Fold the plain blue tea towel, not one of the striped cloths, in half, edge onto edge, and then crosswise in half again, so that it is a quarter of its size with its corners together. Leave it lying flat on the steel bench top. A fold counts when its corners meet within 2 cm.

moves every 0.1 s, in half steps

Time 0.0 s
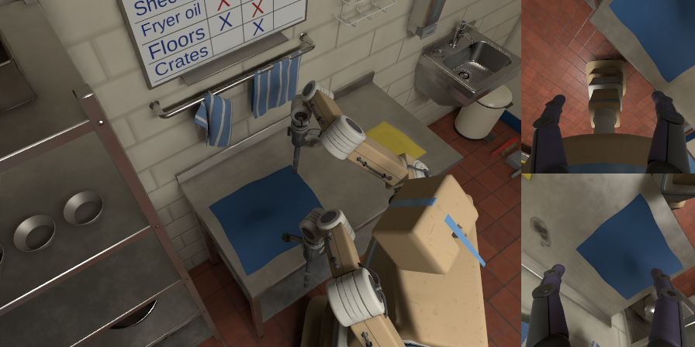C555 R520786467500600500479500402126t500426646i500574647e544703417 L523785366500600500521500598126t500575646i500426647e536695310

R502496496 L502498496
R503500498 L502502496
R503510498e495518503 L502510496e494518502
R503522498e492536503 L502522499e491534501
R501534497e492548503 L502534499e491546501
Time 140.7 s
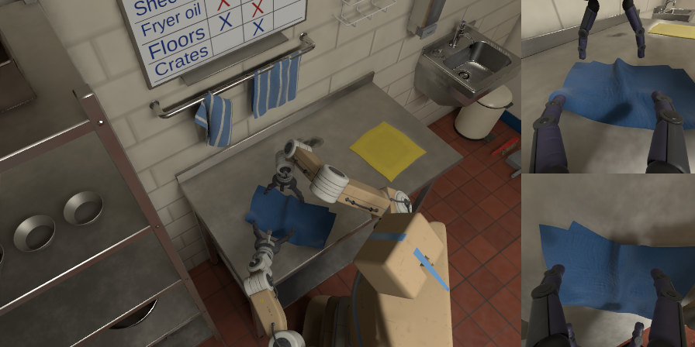C555 R508839455500600500596500471126t500425646i500574647e540749411 L497840422522542588597500476126t500575646i500426647e505809309

hold
hold
R502496496 L502498496
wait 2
R494500509t500512500i500488500
R483502521t500513500
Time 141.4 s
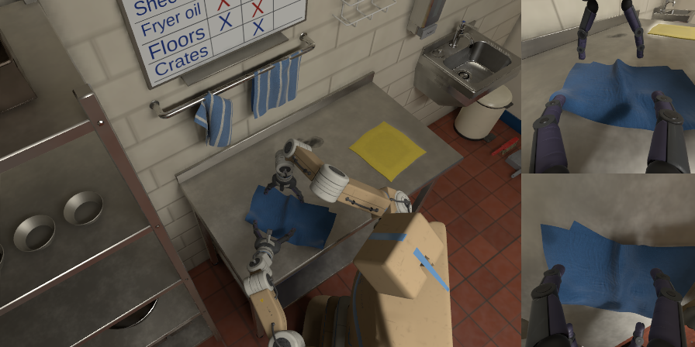C555 R507839455501600500596500471126t500428646i500571647e540749412 L497839422522542588597500475126t500575646i500426647e505808309

R479502526t500511499i500490499
R479502526t500507500i500490499
R481500525t500506500i500489500
R481500525499500503500t500506500i500488500
R481502525t500506500i500488500
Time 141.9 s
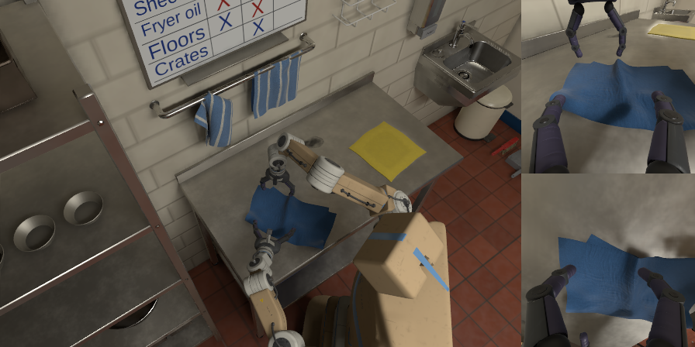C555 R501840463501600500596499471092t500444646i500552647e538752422 L497839422522542588597500475126t500575646i500426647e505809309

R481502525t500507500i500488500e489524538
R481502525t500507500i500489500
R478500524t500508500i500495500
R479502523t500508500i500496500
R481502525t500508500
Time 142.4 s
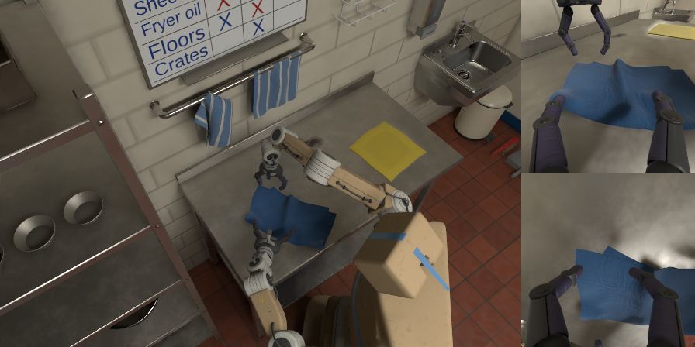C555 R495841470500600500596500471068t500455646i500539647e537757432 L497839422522542588597500475126t500575646i500426647e505808309

R483504521t500498500i500499500
R487506516t500504499i500487498e496532534
R494510509t500504500i500499500e494530523
R498512504t500509500i500491499
R500512500t500502501i500505501
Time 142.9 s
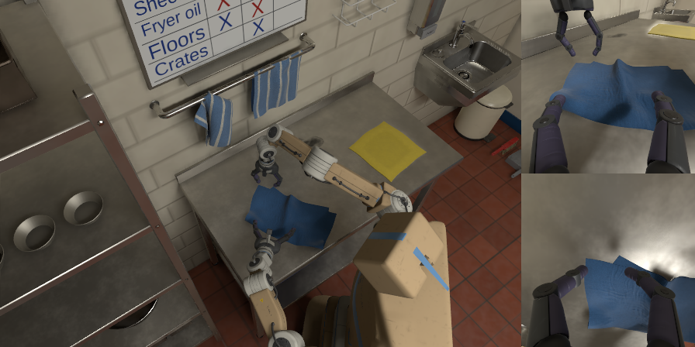C555 R492844475500600500596500471054t500463646i500533646e536762439 L497839422522542588597500475126t500575646i500426647e505808309

R503514498
R505514497t500498500
R504514495
R502508496
hold
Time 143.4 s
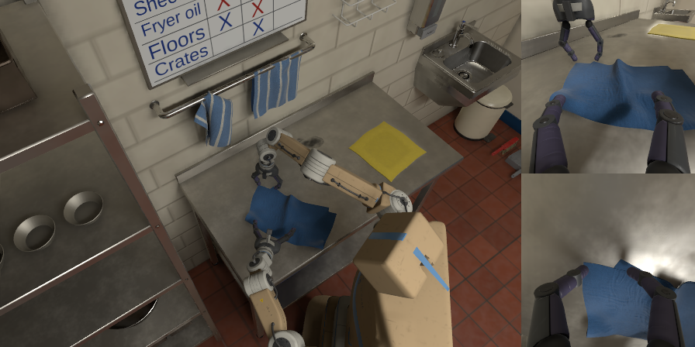C555 R492848475500600500596500471058t500462646i500537647e535765438 L497839422522542588597500475126t500575646i500426647e505808309

hold
hold
R504504499
R506512501
R506514501
R503510498
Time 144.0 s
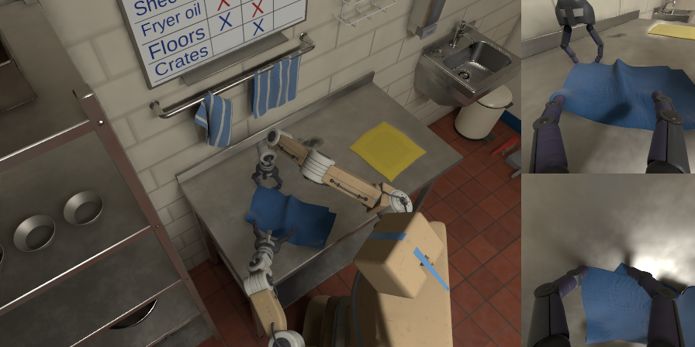C555 R492851475500600500596500471058t500462646i500537647e535766439 L497840422522542588597500475126t500575646i500426647e505808309

R505504497
R503504498
Rt500501500
hold
hold
R498504501501498502500i500501501
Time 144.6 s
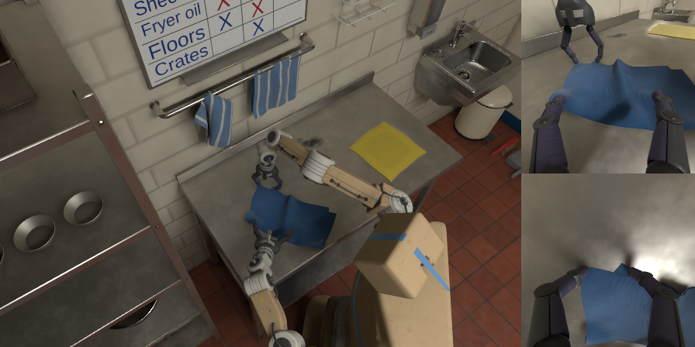C555 R492851475500600500596500471058t500462646i500537646e535766439 L497839422522542588597500475126t500575646i500426647e505808309

R493504504501494502500
R492504506500492500500
R490504507500492500500
hold
Rt500499500i500498500
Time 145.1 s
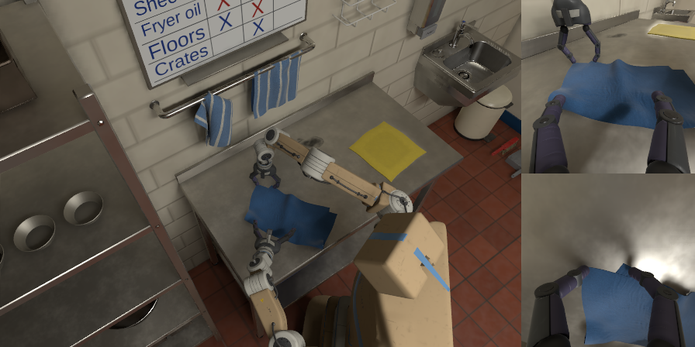C555 R490851477500600500597499476059t500464646i500539647e535769443 L497839422522542588597500475126t500575646i500426647e505808309

hold
hold
Rt500511500i500486500
hold
hold
hold
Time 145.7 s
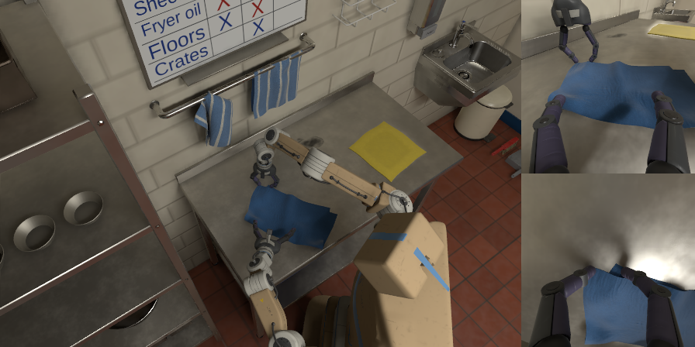C555 R489851477500600500597500476036t500474646i500526646e535769443 L497839422522542588597500475126t500575646i500426647e505808309

hold
hold
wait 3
R498504501500488500500
R491504504500476500500
R487504506500472500500
